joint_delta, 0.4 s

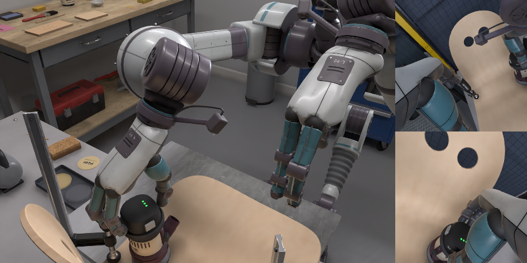R joints 132 20 -75 74 60 -100 64, 917 -47 333, -13 -3 -99, 94 -32 -11, 66, tips 22 14 153, 31 100 155, 6 101 155. L joints 119 32 -38 99 54 -115 41, 789 178 461, 0 0 -100, -100 0 0, 119, tips 21 14 152, 30 -130 154, 6 -130 154. Torso joints 287. Camera 1217 296 794, -67 -49 -55, -58 81 -1

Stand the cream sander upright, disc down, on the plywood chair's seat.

R500500500500500500500525t500488500i499514500m500513500
